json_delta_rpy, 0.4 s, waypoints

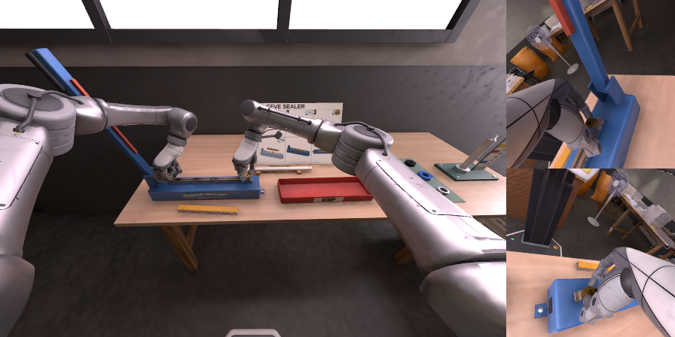R 636 25 91, 0 0 -100, -82 58 0, 7, tips 17 35 122, 20 67 124, 7 48 68, -12 46 60. L 625 323 90, 0 0 -100, 81 -59 0, 8, tips 17 -34 122, 19 -67 124, 7 -49 68, -11 -47 60. Base. Head 0 40. Camera 142 2 552, 76 0 -65, 0 -100 0

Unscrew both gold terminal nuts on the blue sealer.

{"right": {"position": {"x": 1.1, "y": -0.7, "z": 0.1}, "rotation": {"roll": 0.4, "pitch": -0.3, "yaw": -42.8}, "grip": 0.12, "thumb": {"thumb_x": -1.0, "thumb_y": -4.1, "thumb_z": 0.0}, "index": {"index_x": -1.0, "index_y": 3.8, "index_z": -0.6}, "middle": {"middle_x": 0.0, "middle_y": -0.1, "middle_z": 0.0}, "ring": {"ring_x": 1.0, "ring_y": -0.8, "ring_z": 0.6}}, "left": {"position": {"x": -0.4, "y": -0.5, "z": 0.8}, "rotation": {"roll": 0.3, "pitch": -0.2, "yaw": -42.0}, "grip": 0.15, "thumb": {"thumb_x": -1.0, "thumb_y": 4.8, "thumb_z": -0.3}, "index": {"index_x": -1.0, "index_y": -5.8, "index_z": -0.4}, "middle": {"middle_x": 0.0, "middle_y": 1.0, "middle_z": 6.0}, "ring": {"ring_x": 0.0, "ring_y": 2.0, "ring_z": 5.0}}, "base": {"forward": 0.1, "left": 0.0, "turn_left": 0.0}, "head": {"pan": -0.7, "tilt": -0.2}}
